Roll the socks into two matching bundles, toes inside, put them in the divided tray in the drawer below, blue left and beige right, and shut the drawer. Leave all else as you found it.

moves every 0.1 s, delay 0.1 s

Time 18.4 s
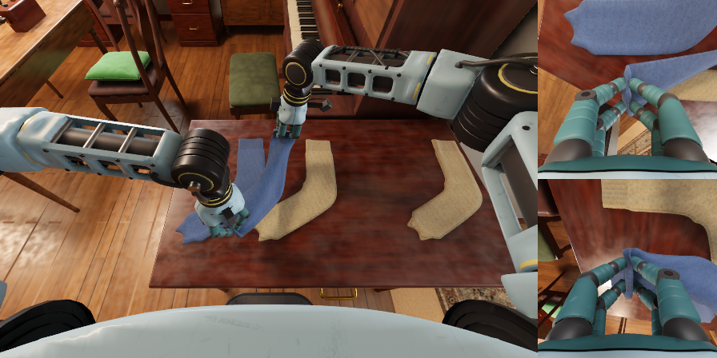C558 R508614363490598516501516401000t519494631i519509633m481509633r481493633e572543306 L474614295500600498581501558000t518508632i519492632m481493633r481509632e400548295 E500558

R469519499504500503500e476511505 L468521498
R477524503 L475526502501500500500
R482526506 L480527505502500500500
R482526507 L480526507
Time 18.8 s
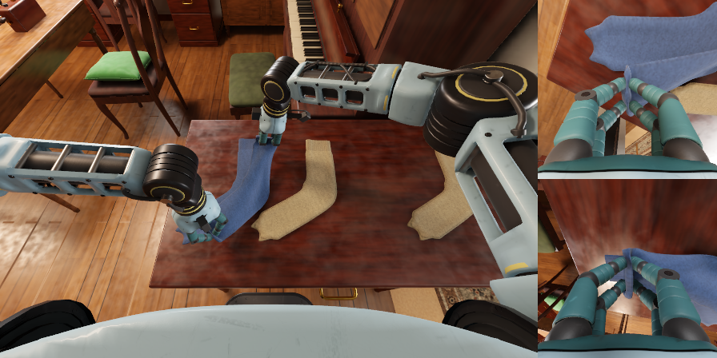C558 R497621363487597520501520402000t519494631i519509633m481509633r481493633e564547307 L462622296500600499581501559000t518508632i519492632m481493633r481509632e390551286 E500558

R481524508 L480523509
R480521509 L479522509
R480519510 L480520509
R481518509 L482519508
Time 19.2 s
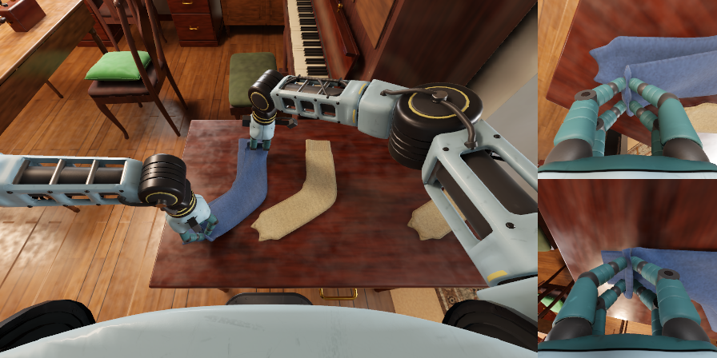C558 R490629367487597519501520402000t519494631i519509633m481509633r481493633e554553307 L455630299500600500581500559000t518508632i519492632m481493633r481509632e385553280 E500558

R484516508 L484517507
R490510505 L490511504
R496504502 L495505501
hold
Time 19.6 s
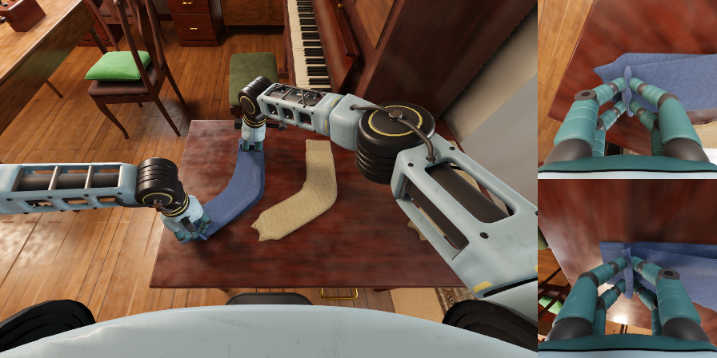C558 R485634369487597519501520402000t519494631i519509633m481509633r481493633e543559305 L450635301500600500581500559000t518508632i519492632m481493633r481509632e383555277 E500558

hold
hold
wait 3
R502499499
hold
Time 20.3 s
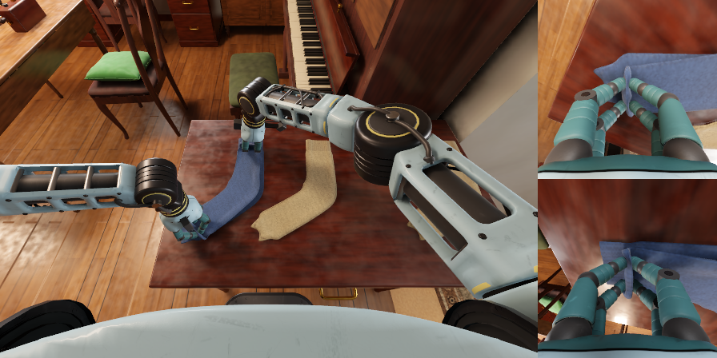C558 R484634370487597520501520402000t519494631i519509633m481509633r481493633e542560304 L450636301500600500581500558000t518508632i519492632m481493633r481509632e383555276 E500558

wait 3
Rt500526484
R501498499t500519488i500468479m500468479r500533477 L501499499t500481489i500530480m500531478r500470480
R501497499t500496498i500495494m500494494r500505494 L501498499t500503498i500504495m500504494r500496495
R501495499t500474500i500523499m500522499r500476498 L501496499t500523500i500477499m500476498r500522499
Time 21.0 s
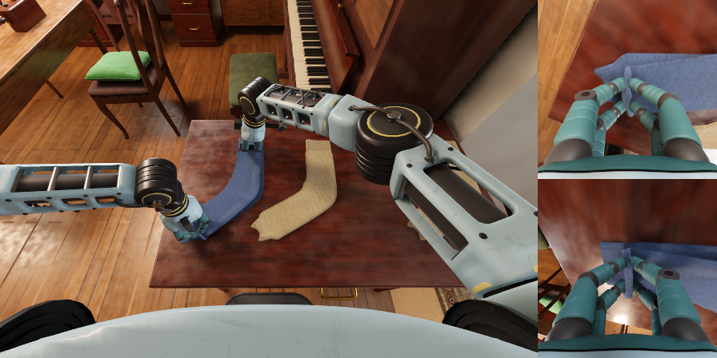C558 R485634370487597520501520402000t519494631i519509633m481509632r481493633e542559305 L450635301500600500581500558000t518508632i519492632m481493633r481509632e383555276 E500558

R501491499t500469500i500531499m500530499r500468498 L501492499t500530500i500469500m500468499r500530500
R501486499t500471500i500531500m500532499r500466499 L501486499t500528500i500468501m500467500r500532500e499492500
R501478498t500487499i500517499m500517499r500482499 L501478499t500513499i500483499m500482499r500517499
R504471499t500497500i500506500m500506500r500494500e508482504 L503471499i500494499m500494499r500506499
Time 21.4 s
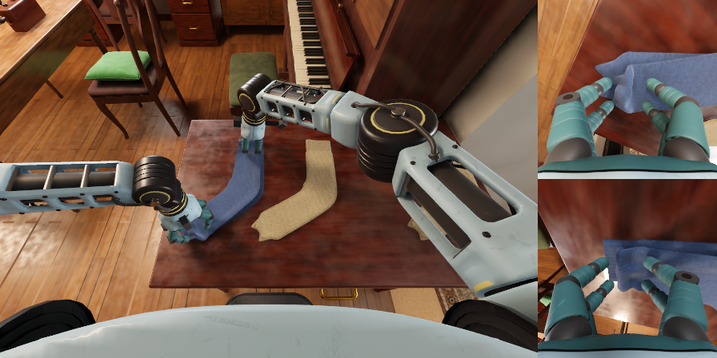C558 R485631370487597520501521402052t518465631i519533632m481533632r481467632e543558305 L450633301500600500581500559052t518536631i519468632m481467632r481533632e382554276 E500558

R518469500498501499500i500501500 L513467499t500499500
R534471502496501498500m500499500 L524469499500501500500r500499500
R547479504494502497500m500499500 L537477499500502500500
R555487505494502497500 L545486499500503500500
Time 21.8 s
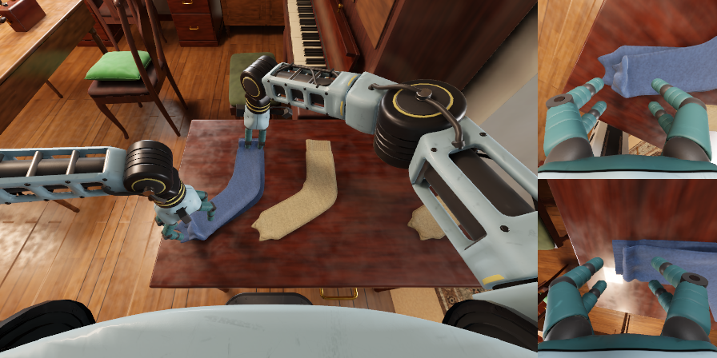C558 R490622370488597519501519402061t518462631i519539631m481539631r481461631e550551307 L454623301500600500581500558061t518539631i519461631m481461631r481540631e384550278 E500558

R558493505493503496500 L548492499499503500500
R559495505493503496500e527495499 L548494499499503500500e541499538
R558499504493503496500e523497499 L547498498500503500500
R557503504494503496500e520500499 L547503498
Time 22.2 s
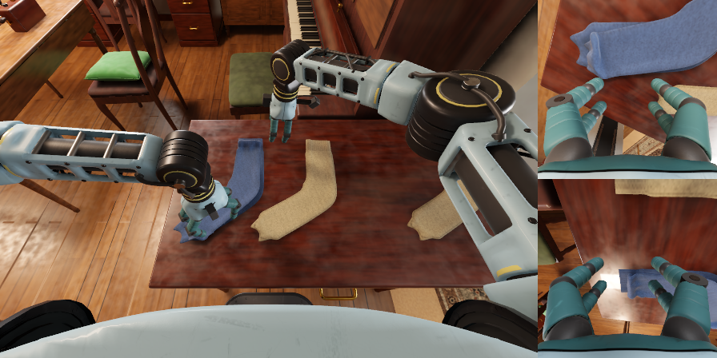C558 R508618372492599512498512401061t518462631i519539631m481539631r481461631e561549307 L469619301499600500583501556061t518538631i519461631m481461631r481539631e395549291 E500558

R557507504494502496500e516504499 L548507498501503499500
R556510505494502496500 L548509498
R552518504494502496500 L544516498500503499500
R545524503495502497500 L537523499
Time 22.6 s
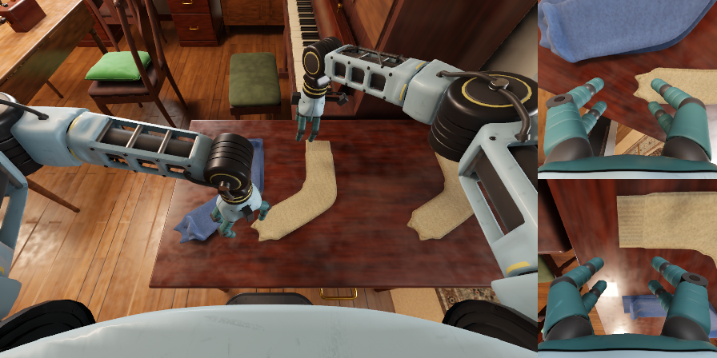C558 R528621374497600505496504400061t518462631i519539631m481539631r481461631e568550306 L485621301499600500585501553061t518538631i519462631m481461631r481539631e411551301 E500558

R530520501 L523520499
R515511500499501498500 L511511499
hold
hold
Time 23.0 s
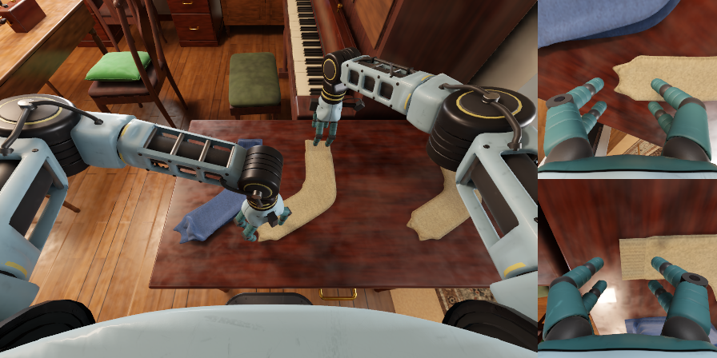C558 R540628375499600500494500400061t518462631i519539631m481539631r481461631e569554306 L495627301499600499586501551061t518538631i519462631m481461631r481539631e421556304 E500558

R499499498
hold
hold
L500500500
R499499498
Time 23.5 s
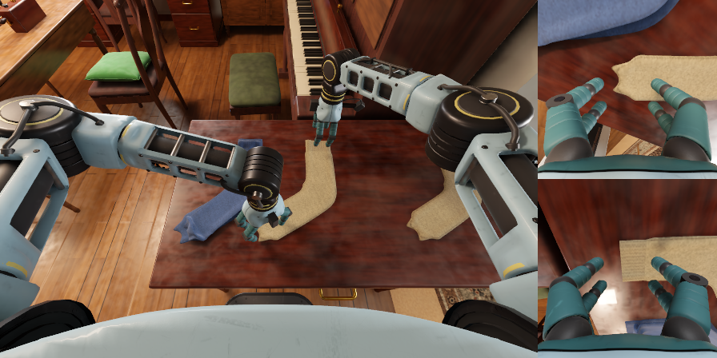C558 R540628375500600500494500400061t518462631i519539631m481539631r481461631e569554306 L495628301500600500586500552061t518538631i519462631m481461631r481539631e421556304 E500558

hold
R499499498
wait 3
R499512496t500505500i500495500m500495500r500505500 L499512501t500495500i500505500m500505500r500495500
R497523493 L499524502
R497528491t500505500i500495500m500495500 L500528503t500495500i500505500m500505500r500495500
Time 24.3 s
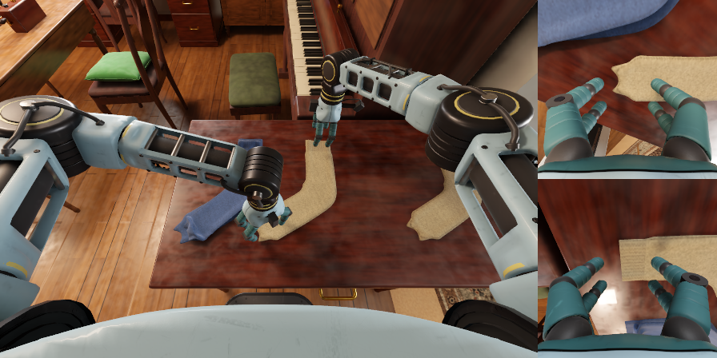C558 R540629375500600500494500400060t518463631i519538631m481538631r481462632e569555306 L495629301500600500586500551059t518537631i519462631m481462631r481538631e421556304 E500558

R497522491t500505500i500495500m500495500r500505500 L501523503t500495500i500505500m500505500r500495500
R498513491t500505500i500495500m500495500r500505500 L503514502t500495500i500505500m500505500r500495500
R499505493t500505500i500495500m500495500r500505500 L504506501t500495500i500505500m500505500r500495500
R500501493t500505500i500495500m500495500r500506500 L504501501t500495500i500505500m500505500r500495500
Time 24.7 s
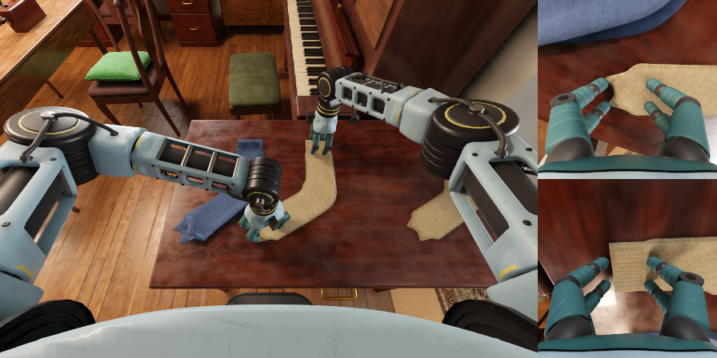C558 R539637372500600500494500400047t518469631i519532631m481532631r481468632e569558305 L496637302500600499586501551046t518531631i519468631m481468631r481532631e423560304 E500558

R500501494t500505500i500495500m500495500r500506500 L503501501t500496500i500505500m500505500r500495500
R500501494t500505500i500495500m500495500r500506500 L503501502t500496500i500505500m500504500r500496500
R500501494t500506500i500495500m500495500r500506499 L504501502t500496500i500505500m500504500r500496500
R500500494t500505500i500495500m500495500r500506499 L504501502t500496500i500505500m500504500r500496500
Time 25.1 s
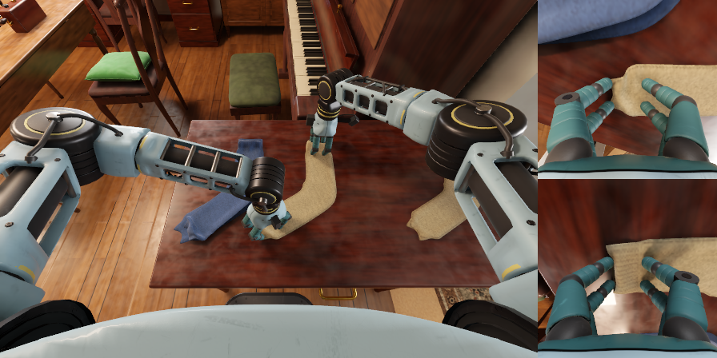C558 R539637371500600500494500400034t518475631i519526631m481526631r481474632e571558305 L497637303500600500586500551036t518525631i519473631m481473631r481527631e424561304 E500558

R500500494t500505499i500496500m500496500r500506499 L504501502t500496500i500505500m500504500r500496500
R500500494t500506500i500496500m500496500r500505500 L504501502t500496500i500504500m500504500r500496500
R500500494i500496500m500496500r500504500 L504500501t500497500i500504500m500504500
R500500494t500504500i500496500m500496500r500504500e503495500 L504500501t500497501i500504500m500504500r500497501
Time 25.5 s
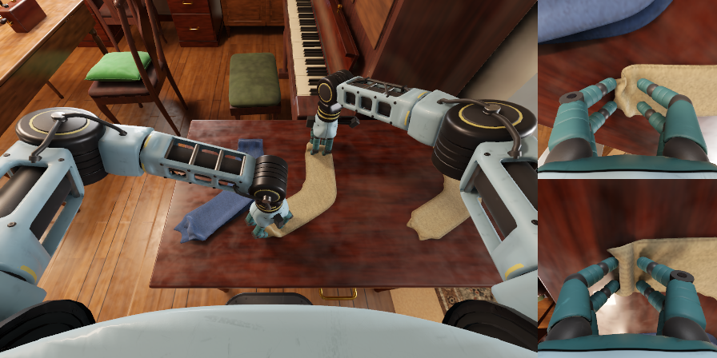C558 R539637369500600500493500400022t518482631i519519631m481520631r481481631e573558305 L499637304500600500586500551024t518519630i519479631m481477631r481521630e425561305 E500558

R499500495t500505500i500497501m500497501r500504500e502497500 L504500502t500497501i500504500m500504500r500497501
R499500495t500505500i500497501m500497501r500504500e502497499 Lt500497501i500504500m500499500r500497501
R500500495t500505500i500497501m500497501r500504500 L503501501t500496500i500504500r500496500
Rt500505500i500496501m500496501r500504500 Lt500496500i500504500r500496500
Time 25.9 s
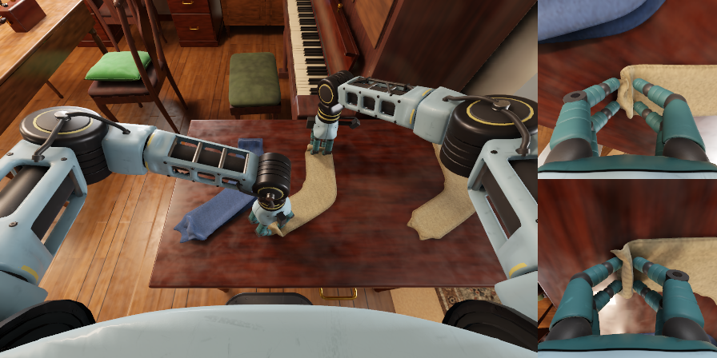C558 R539637368500600500493500400010t518488631i519514630m481514631r481485631e575556305 L500636305500600500586500552015t518514631i519483631m481481631r481516631e427561305 E500558

R500499498t500505500i500496500m500496500r500504500 L501499500t500496500i500504500r500496500
R500491498t500505500i500496500m500496500r500504500 L500491499t500496500i500504500r500497500
R500480499t500506500i500495500m500495500r500504500 L499480499t500496500i500504500r500496500
R500467499t500506499i500495500m500495500r500504500 L499467499t500496500i500499500
